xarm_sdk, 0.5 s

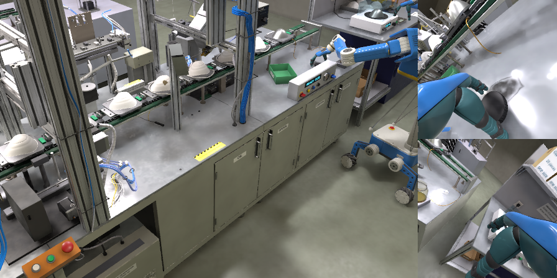R 421 -296 323, 0 0 -100, 100 0 0, 96, tips 15 -12 123, 21 106 124, 4 106 125. L 643 284 15, 0 0 -100, -64 -77 0, 94, tips 15 8 124, 21 -101 126, 4 -102 125. Base. Camera -1034 2516 1281, 65 -47 -59, -59 -81 0
right.set_servo_cartesian([420.7, -296.2, 322.8, -179.9, 0.0, 90.0])
right.set_gripper_position(850)
right.move_thumb(15.0, -11.9, 123.1)
right.move_index(21.2, 105.6, 124.2)
right.move_middle(4.1, 106.2, 125.3)
left.set_servo_cartesian([642.9, 283.8, 14.7, 179.9, 0.0, -39.7])
left.set_gripper_position(836)
left.move_thumb(15.1, 7.9, 124.3)
left.move_index(21.1, -101.3, 125.7)
left.move_middle(4.1, -101.6, 125.5)
base.move(0.0, 0.0, 0.0)

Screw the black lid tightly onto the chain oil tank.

right.set_servo_cartesian([420.6, -296.3, 322.8, -179.9, 0.0, 90.0])
left.set_servo_cartesian([642.6, 283.6, 14.5, 180.0, -0.1, -39.8])
left.set_gripper_position(616)
left.move_thumb(15.2, -5.2, 125.0)
left.move_index(21.1, -88.8, 125.4)
left.move_middle(4.1, -87.9, 125.5)
